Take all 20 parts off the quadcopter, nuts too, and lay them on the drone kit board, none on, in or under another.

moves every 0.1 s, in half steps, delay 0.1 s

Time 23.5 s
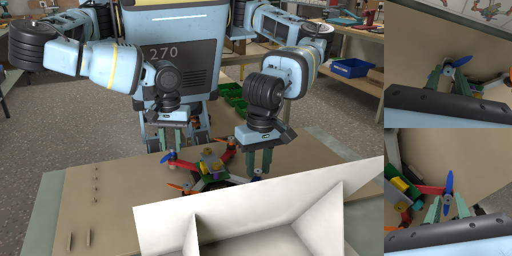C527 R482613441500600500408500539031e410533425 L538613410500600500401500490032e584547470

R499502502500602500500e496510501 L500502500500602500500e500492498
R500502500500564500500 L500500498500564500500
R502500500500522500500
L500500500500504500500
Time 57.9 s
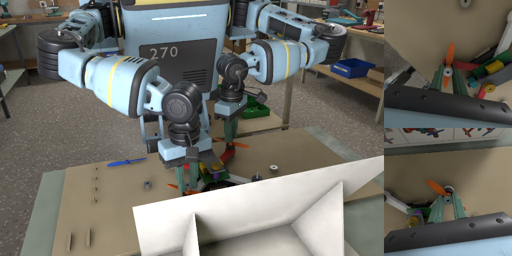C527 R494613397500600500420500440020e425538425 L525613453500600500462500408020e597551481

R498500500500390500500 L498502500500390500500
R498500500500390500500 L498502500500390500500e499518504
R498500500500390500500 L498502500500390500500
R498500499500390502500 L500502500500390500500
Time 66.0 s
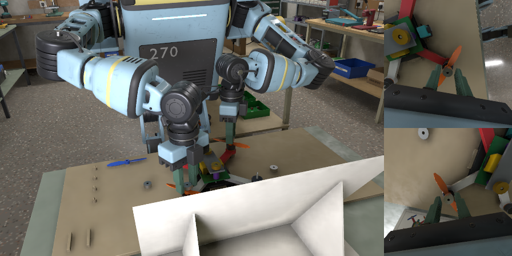C527 R494613397500600500583500555030e425538425 L525613453500600500544500590032e594570487

R500500500500610500500 L500500500500610500500
R500500500500610500500 L500500500500610500500e510468489
R500500500500610500500 L500500500500610500500
R500498500500610500500 L500500500500610500500
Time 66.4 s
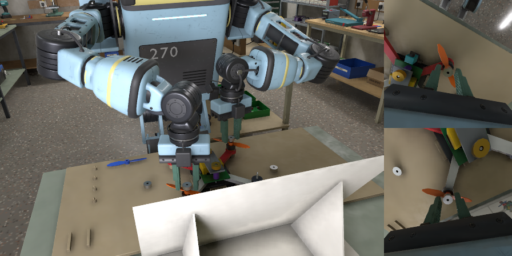C527 R494613397500600500597500475030e425538425 L525613453500600500596500529032e595563485

R498500500500612500500 L500500500500612500500
R500500500500612500500 L500500500500612500500
R500502500500610500500e504494499 L500500500500610500500e503472489
R500500500500610500500 L500500500500610500500
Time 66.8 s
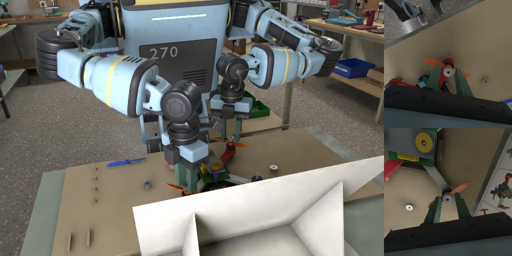C527 R494613397500600500546500411030e425538425 L525613453500600500585500447032e596558483

R502498500500610500500 L500498500500610500500
R502500500500610500500 L500498500500610500500
R502502500500610500500 L500500500500610500500
R500500500500610500500 L500502500500610498500e498474490
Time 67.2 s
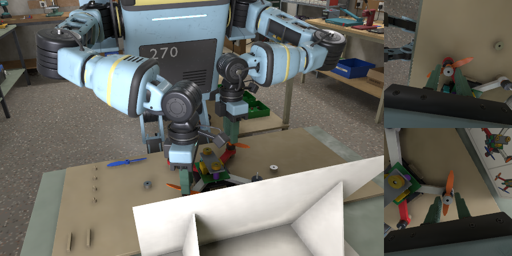C527 R494613397500600500465500406030e425538425 L525613453499600500518500402032e597554482

R500500500500610500500 L498500499500610500500
R500500500500612500500 L498498499500610500500
R500502500500610502500 L500500502500610500500
R500500500500610502500e504494499 L502498501500612500500
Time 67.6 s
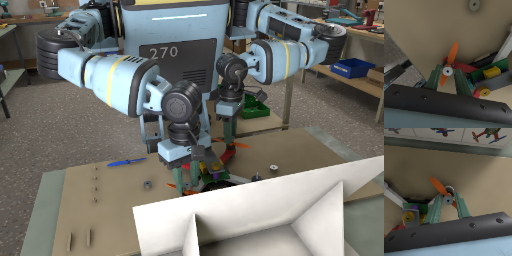C527 R494613397500600500407500463030e425538425 L525613453500600500439500421032e597549480

R500500500500610500500 L502500500500610500500
R500500500498612500500 L500500498500610500500e499476494
R498500500500612500500 L500500500500610500500
R500500500500610500500 L500500500500610500500
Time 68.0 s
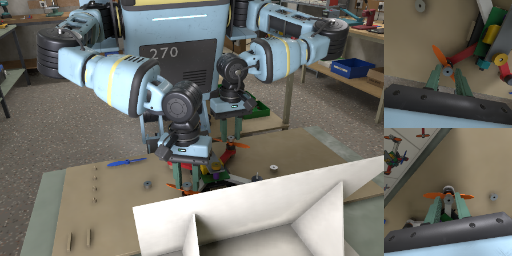C527 R494613397500600500411500545030e425537425 L525612453500600500400500492032e597545479

R500502500500600500479 L500502502500602500479
hold
R500500500500494500500 L501500498500494500500
R500500500500442500500 L500500498500440500500
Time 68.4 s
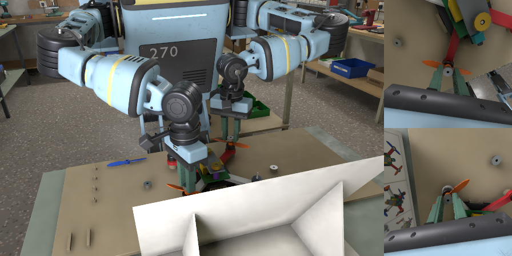C527 R494613397500600500445500584020e425537425 L525613453500600500410500545021e597543479

R498500500500406500500 L500500500500406500500e500510502
R498500499500392500500 L500500500500392500500
R498500499500390500500 L500500500500390500500
R498500499500390500500 L500500500500390500500
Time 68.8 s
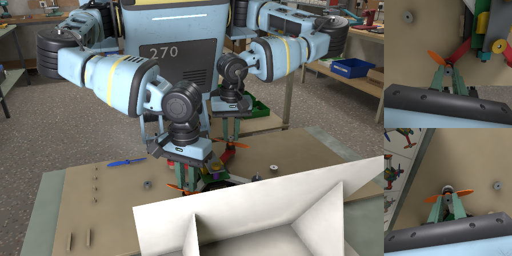C527 R494613397500600500404500529020e425538425 L525613453500600500403500476020e597547479

R498500499500390500500e502494500 L500502500500390500500
R498498499500390500500 L500502500500388500500
R500498498500390500500 L500502500500390500500e501514504
R500498498500390500500 L500502500500390500500
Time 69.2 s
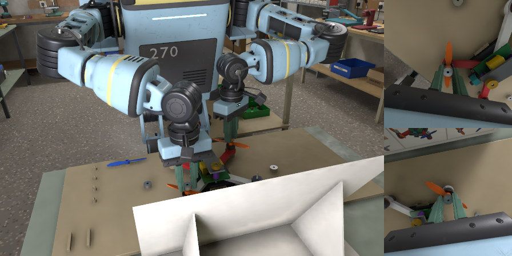C527 R494613397500600500414500449020e425537425 L525613453500600500452500412020e597551481

R500500498500388500500 L498502500500388500500
R500500498500388500500 L498502500500388500500
R500500498500390500500 L498504500500390500500
R500500498500390500500 L498504500500390500500e498520507
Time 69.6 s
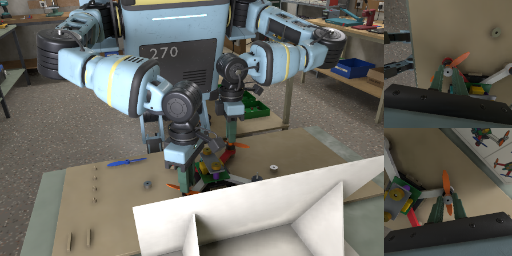C527 R494613397500600500481500402020e425538425 L525612453500600500534500406020e596556482

R500500498500390500500 L498502500500390500500
R500500498500390500500 L500502500500390500500
R500502498500390500500 L500502500500390500500
R500502498500390500500e500496500 L500502500500390500500e498522507
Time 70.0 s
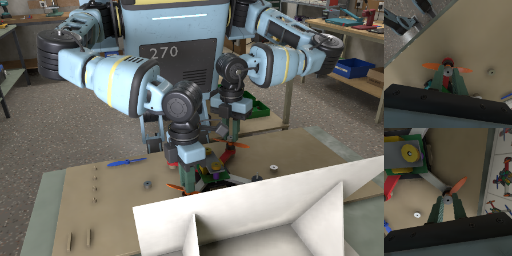C527 R494613397500600500560500420020e425538425 L525612453500600500592500462020e596561484

R498502499500390500500 L500502500500390500500
R498502499500388500500 L498502500500390500500
R498502499500390500500 L498502500500390500500
R498502499500390500500 L498502500500390500500e494524510
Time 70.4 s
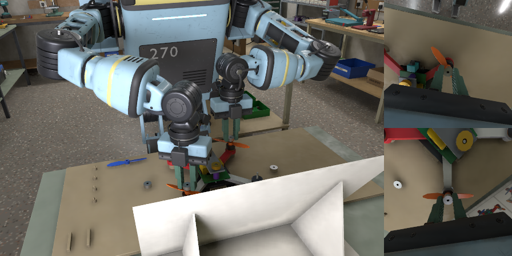C527 R494613397500600500600500491020e424538425 L525612453500600500590500543020e594566486

R500502498500390500500 L498502500500390500500
R500502498500390500500 L498502500500390500500
R500502498500396500500 L498502500500396500500
R500502498500436500500 L500502500500436500500e495514505
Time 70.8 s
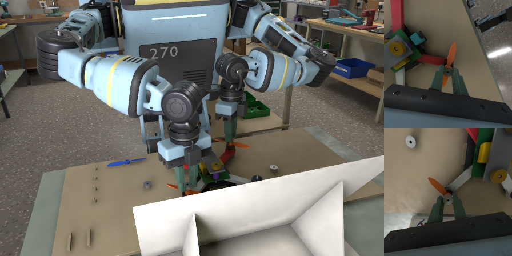C527 R494613397500600500574500567020e424538425 L525612453500600500529500596020e592572488

R500502498500478500500 L500502500500478500500
hold
hold
R500502498500512500515 L500502500500512500515
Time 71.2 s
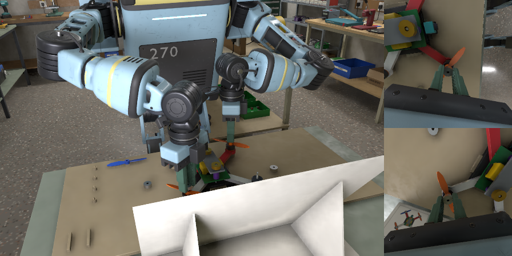C527 R494613397500600500560500580020e425539425 L525612453500600500510500599020e592572488

R500500498500530500510 L498502500500530500512
R500500498500564500500e502492500 L500502500500564500500
R500500502500594500500 L500500500500594500500
R500500502500608500500 L500498500500608500500
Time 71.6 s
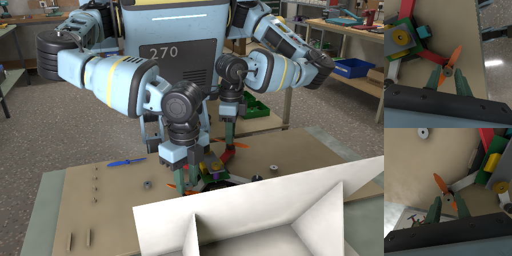C527 R494613397500600500583500555030e425538425 L525613453500600500544500590032e593569487

R500500502500610500500 L500500500500610500500e510470489
R500500500500612500500 L502500500500610500500
R500498500500610500500 L500498500500610500500
R500500500500610500500 L498498500500610500500
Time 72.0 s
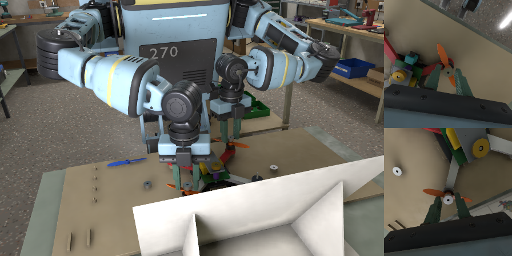C527 R494613397500600500597500475030e425538425 L525613453500600500596500528032e595564485

R500500500500610500500 L500498500500610500500e505472488
R500500500500610500500e502494500 L500500500502610500500
R500498500500610500500 L500500500500612500500
R500498500500610500500 L498498500500610500500
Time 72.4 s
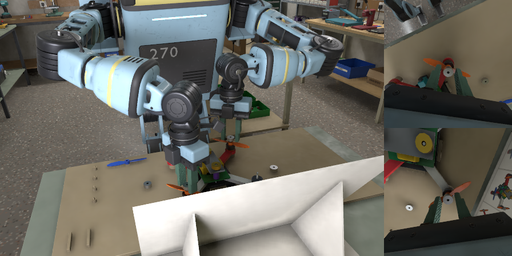C527 R494612397500600500546500411030e425537425 L525612453500600500585500447032e596558483

R499504502500610500500 L500500500500610500500
R500502500500610500500 L500500500500610500500
R502500500500610500500 L500502500500610500500e502476493
R500500500500610500500 L500502502500610500500
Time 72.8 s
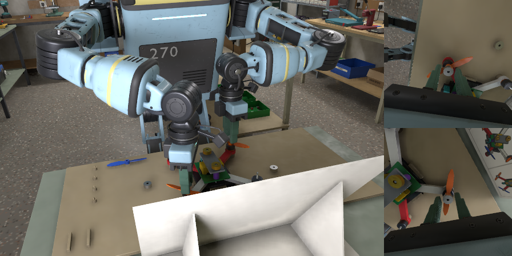C527 R494613397500600501465500406030e425538425 L525613454500600500518500402032e597553481

R500500500498610500500e502494500 L502500500500610500500
R500500500500612500500 L502500500500610500500
R500498500500610500500 L500500500500610500500
R498500500500610500500 L500500500500610500500
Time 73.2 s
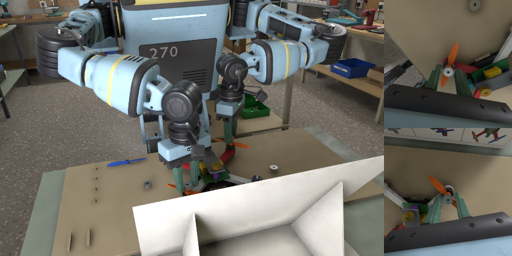C527 R494612397500600500407500464030e425537425 L525613454500600500439500421032e597549480

R500500500500610500500 L500500500500610500500e498478492
R502500500500610500500 L500498500500610500500
R502500500500610500500e504494499 L500498500500610500500
R500500500500610500500 L500500500500610500500
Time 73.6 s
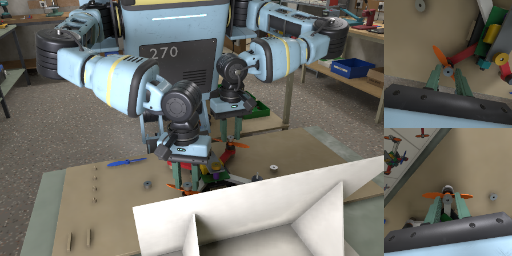C527 R494613397500600500410500544030e425537425 L525612454500600500400500492032e597545479

R498500499500612500500 L500500500500612500500
R496502501500610500500 L500500500500610500500e497480495
R498502500500600500479 L500500500500600500479
L500500498
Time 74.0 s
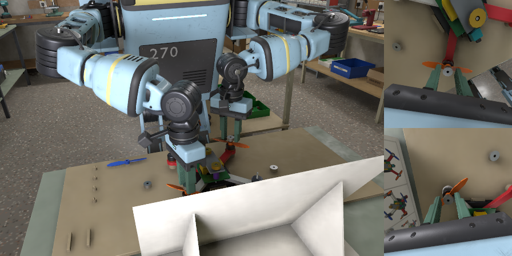C527 R494613397500600500472500596030e424537425 L525613454500600500427500568032e596541478

R502502500502494501500 L500500498500494500500
R502500500500442500500 L500500500500442500500
R500500500500406500500 L500500500500406500500
R500500502500392500500 L500500500500392500500e503514503
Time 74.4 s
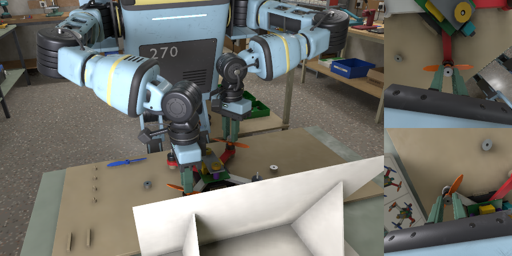C527 R494613397500600500458500591020e425537425 L525612453500600500417500556020e596543478

R500500502500390500500 L500500500500390500500
R500500502500388500500e504496499 L500502500500388500500
R500500502500388500500 L500502500500388500500
R500500502500390500500 L500502500500390500500
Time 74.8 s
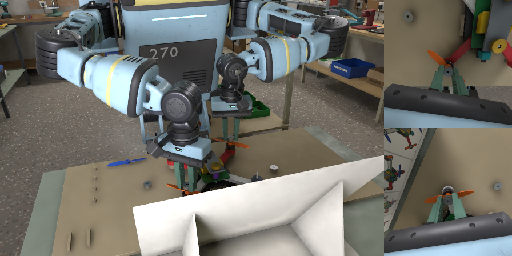C527 R494613397500600500404500529020e425537425 L525612453500600500403500476020e597547479

R500500502500390502500 L500502500500390500500e501516506
R500500502500390502500 L500502500500390500500
R500500502500390500500 L500502500500390500500
R498500500500390500500 L502502500500390500500
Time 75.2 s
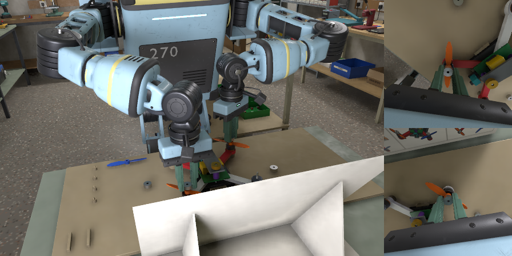C527 R494613397500600500414500449020e425537425 L525612453500600500452500412020e597551481

R498500500500390500500 L502502500500390500500e501518506
R498500499500388502500 L500502500500388500500
R498498499500388502500 L500502500500388500500
R497500497500390500500e500494500 L500502500500390500500
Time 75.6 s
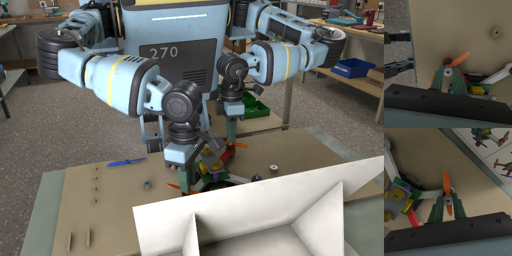C527 R494613397500600500481500402020e425538425 L525612453500600500534500406020e597555482

R497500497500392500500 L500502498500390500500
R497500497500390500500 L500502498500390500500
R497500495500390500500 L500500498500390500500e497518505
R497500495500390500500 L500500498500390500500
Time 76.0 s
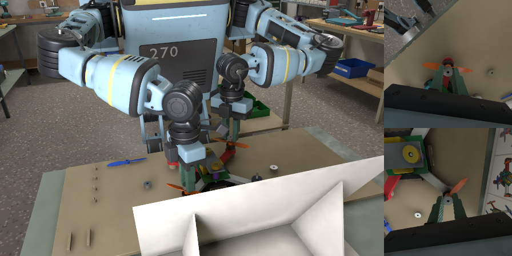C527 R494613398500600500560500420020e425538425 L525612453500600500592500462020e596560483

R497500495500390500500 L498500499500390500500
R497500495498390500500 L498500500500388500500
R499500494498390500500 L500502500500390500500e494522510
R499500494500390500500 L500502500500390500500
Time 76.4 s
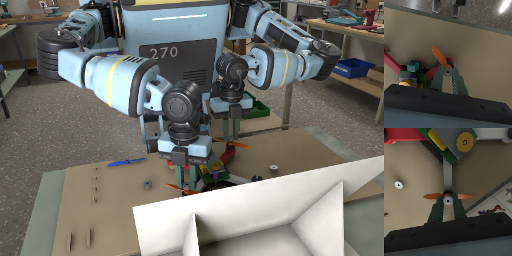C527 R494613398500600500600500491020e425538425 L525612453500600500590500543020e595565485

R499498496500390500500 L500500500500390500500
R499498496500390498500 L498502500500390500500
R500498498500398498500 L500500500500398500500e492524508
R500494498498436500500 L500496500500436500500
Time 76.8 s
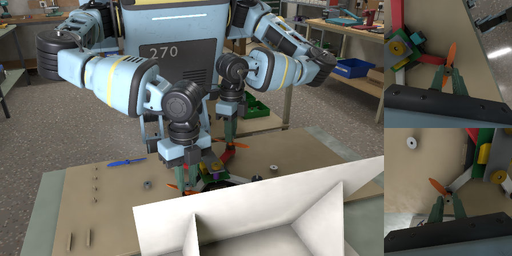C527 R494612398500600501574499567020e424538425 L525612453500600500529500596020e593571488

R501488498498478500500 L498492500500478500500
R502490500 L498492500
hold
L498500500500500500500
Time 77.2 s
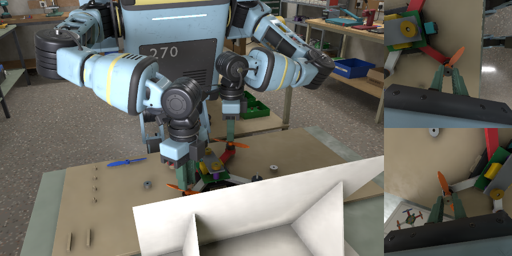C527 R494611397500600500560500580020e424538425 L525611453500600500511500599020e592571487

L500500500
R500498500 L500498500
R498482500e498482499 L502484500
R491466504500506500500 L505470497500508500500e511466487
R463470518500526500500 L526470489500536500500e529446493
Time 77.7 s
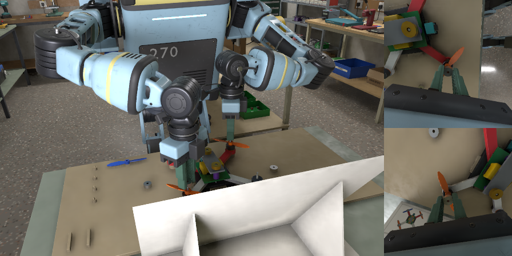C527 R494608398500600500561500580020e423534425 L525609453500600500511500599020e593568486

R434486531502548500500 L549480481500564500500e543444506
R413500541502562500500 L559494474500580500500e549432512
R406506545500568500500 L564502469500586500500e545436515
R423530538500556502500 L566506469500588500500e537460522
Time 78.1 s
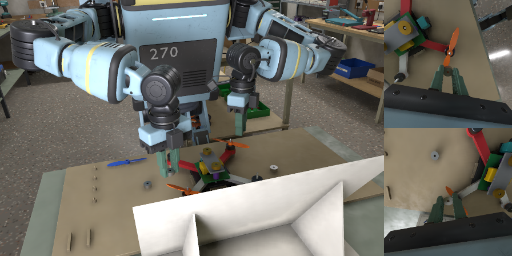C527 R479605404500600499586500552020e404531427 L536605449500600500557500582020e603555488

R449566526502538501500 L565512471502588500500e529480526
R474578511502524500500 L559530472500576500500e521494524
R490576502 L542568485500554500500e511516520
R500564500 L522588496500530500500e502532514
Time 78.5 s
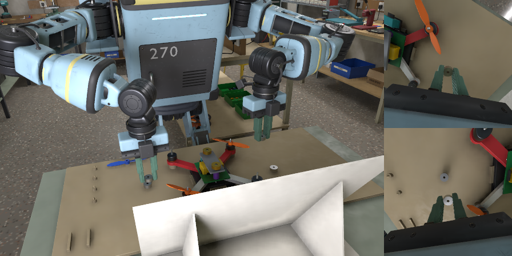C527 R469619409500600500596500527020e399539428 L549611443500600500593500536020e608554493

R501540498 L507574496498512499500
R501520498 L501552496
R500510500 L498536499500500500500
L498518499
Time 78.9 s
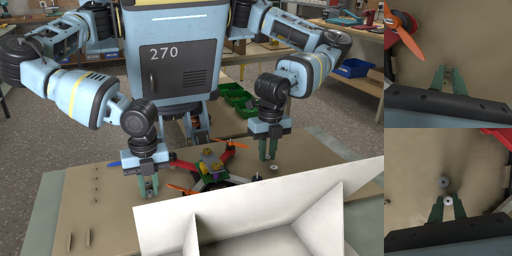C527 R469627409500600500596500527020e400542428 L550626442501600500596500527020e606559494

hold
R500502500 L498506500
hold
hold
L500500500
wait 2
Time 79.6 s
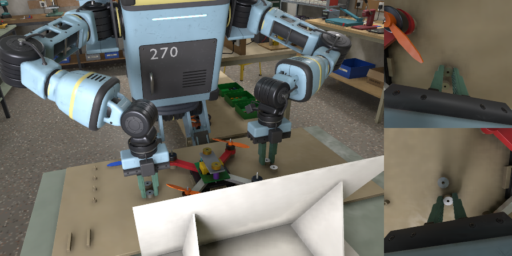C527 R469627409500600500596500527020e400542428 L550626442500600500596500527020e606559494

hold
R500502500500500500515 L500500498500500500514
R500502500500500500510 L500500498500500500512
hold
L500500500
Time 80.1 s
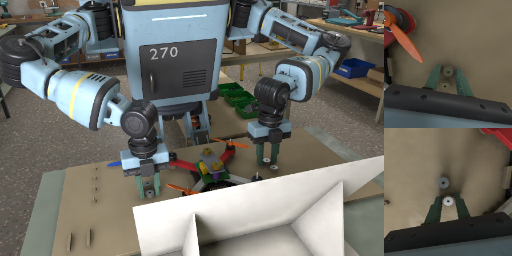C527 R469627409500600500596500527030e400542428 L550627442500600500596500527032e606559494

R500494500 L500494502
R500478498 L499480504
R500456498500502500500 L497458505500504500500
R501426498500508500500 L495428503500510500500
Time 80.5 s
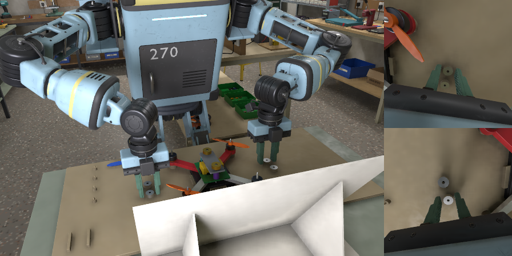C527 R469624409500600500596500527030e399540428 L550623442500600500596500527032e607558494

R509410496500524500500 L491414504500524500503
R523426486500560500500 L480432509500558500500
R534456481500590502500e532478490 L469460516502590500496e493470481
R538480478500602502500e543488489 L463480516502604500500e488478478
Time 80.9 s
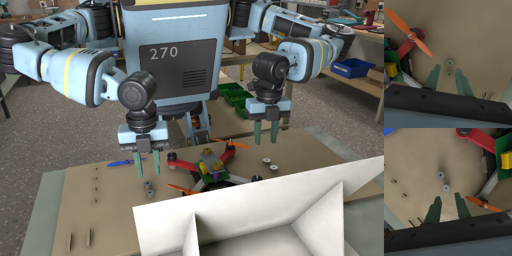C527 R472608407500600500600500495030e401533427 L547608444500600499600500495033e607550491

R540490477500606500500e541496490 L461490516500606500500e486486479
R539500482500606500500 L461498516500606500500e484492479
R539502484500606500500 L461500516500608500500e482494480
R539500484500606500500 L461500516500606500500e482492478
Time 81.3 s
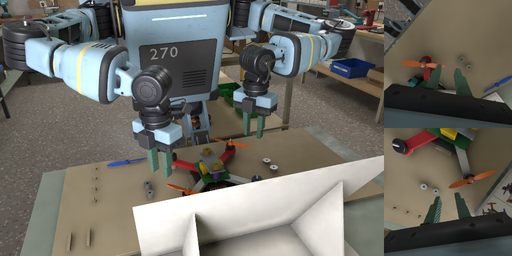C527 R481606402499600500566501425030e411533425 L538606448500600500565500424030e604548487

R539500484498608500500 L461502516500606500500e480494478
R539498484498608500500 L461500516500608500500e480494478
R537496484498604500500 L461500516500604500500e478490477
R532502488500592500500 L465502517502592500500
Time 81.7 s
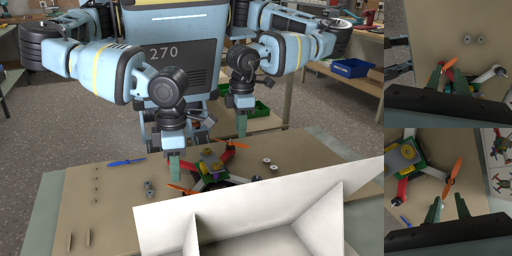C527 R489605399499600500491500400030e420533424 L530606451500600500490500400030e599546482

R527502491500572498500 L474498513500572500500
R515504496500538500500 L487500507500538500500
hold
R500500500 L500500500
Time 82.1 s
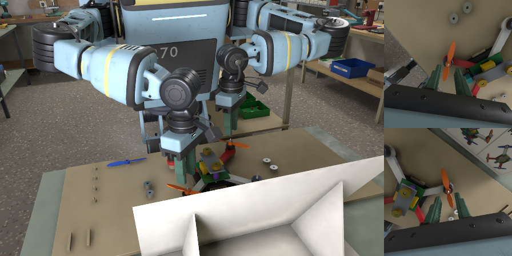C527 R494606397499600501450500413030e424534425 L525606454500600500449500414030e597546480

R498500500498500499500 L500500500500500500500
hold
R500500500500500500500
hold
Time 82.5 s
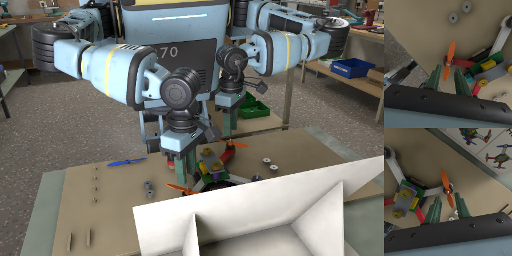C527 R494606397500600500450500413030e424534425 L525606454500600500449500414030e597546480

hold
R500512500 L501510498
R500524500 L501522498
R498536500 L500534498
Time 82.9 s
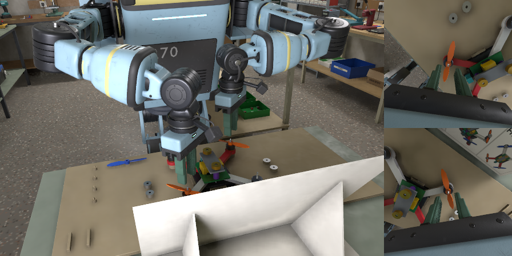C527 R494608397500600500450500413030e424535425 L525608453500600500449500414030e597547480

R500538500500502500500 L498540499
R500534500 L498534500
R500522500 L500522500
L500510500
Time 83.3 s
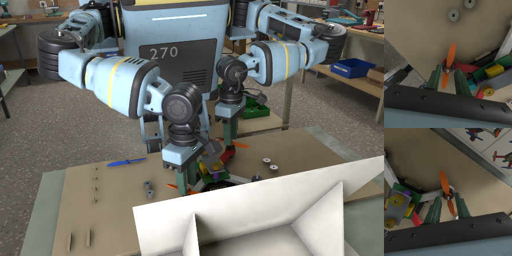C527 R494615397500600500449500414030e425539425 L525615453500600500449500414030e596551480

R500502500
hold
R500502500500500500476 L500500500500500500477
hold
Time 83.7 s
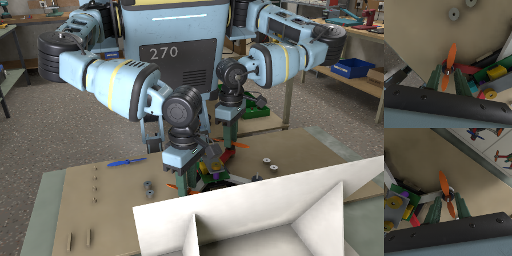C527 R494616397500600500449500414029e425539425 L525616453500600500449500414026e596551480

R500500500
hold
R500496500 L500496500
R500484502 L500484500
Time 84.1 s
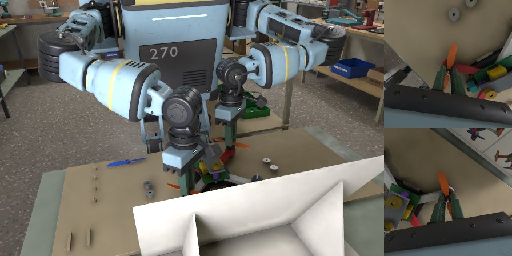C527 R494615397500600500450500414013e425539425 L525616453500600500449500414014e596551480

R499470502 L500470498
R501462504 L500460500
R501462504 L500460500
R500476502 L500474500
